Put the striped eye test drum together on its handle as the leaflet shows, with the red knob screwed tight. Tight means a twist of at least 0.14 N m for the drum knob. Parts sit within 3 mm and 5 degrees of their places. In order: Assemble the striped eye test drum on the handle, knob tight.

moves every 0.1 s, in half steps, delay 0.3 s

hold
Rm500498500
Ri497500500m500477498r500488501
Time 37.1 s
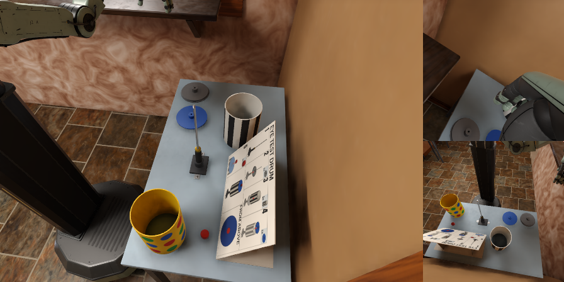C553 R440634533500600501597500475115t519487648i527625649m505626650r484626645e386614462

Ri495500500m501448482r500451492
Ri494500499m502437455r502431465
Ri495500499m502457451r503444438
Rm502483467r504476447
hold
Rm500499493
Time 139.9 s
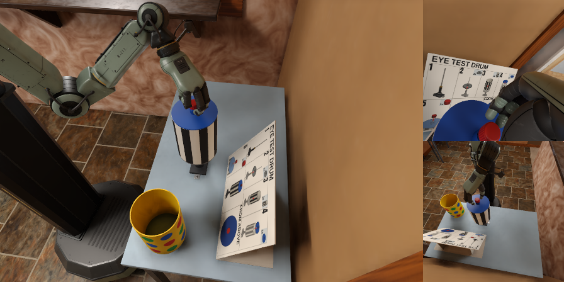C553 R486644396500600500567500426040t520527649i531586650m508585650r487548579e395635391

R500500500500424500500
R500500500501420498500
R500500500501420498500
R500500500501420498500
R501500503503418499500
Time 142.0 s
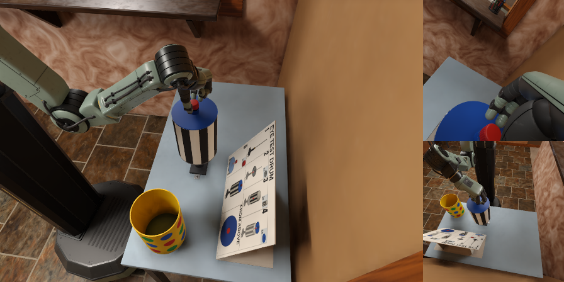C553 R485644397499600499531501595036t519528649i531584650m508583650r487548580e407630373

Rt500499500i500495500m500494500
Rt500499500i500494500m500494500
Ri500494500m500499500
Ri500494500m500500499
Ri500497500
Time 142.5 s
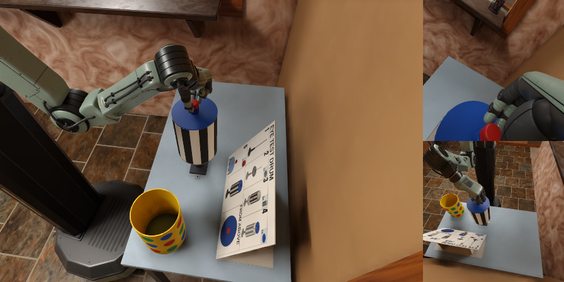C553 R485644397499600499531501595025t519531649i531576650m508575651r487548580e407630373

Rt501507499i499498499m500495499r500500499
Rt501512498i499496498m499493498r500500496
hold
Rr500500496
Rm500494498r500500497
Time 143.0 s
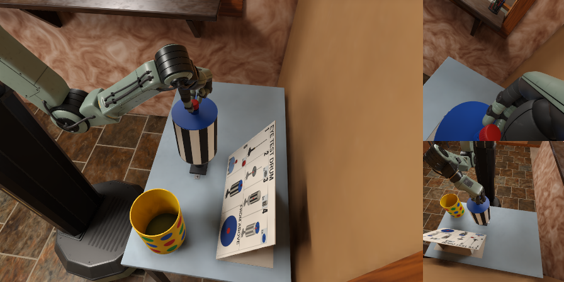C553 R485644397499600499531501595022t519532649i531572650m508574650r487549578e407630373

Rt501510497i499495498r500500497
Rr500501497
Rt501511497m500493497r500501497
R500500500500510500500r500501497
R500500500500524500500r500501497
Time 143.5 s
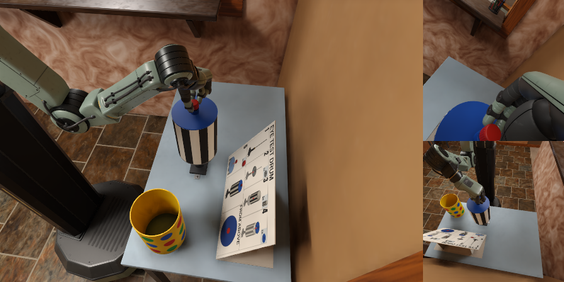C553 R485644397499600499531501595021t519532649i531572650m508574650r487549572e407631373

R498500499500540500500
R499500497501552498500t501512497i499494498r500501498
R501500498501564498500t501513497m499492497r500501499
R501500498500572500500
R499500497500574500500
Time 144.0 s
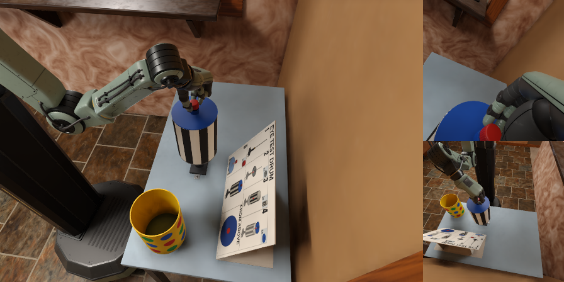C553 R486644397499600500556501583021t519533648i531572650m508574650r486551568e400634375

R499500497498574499500
R499500497498574499500
R499500497498576499500
R497500496498576499500
R497500496500574500500
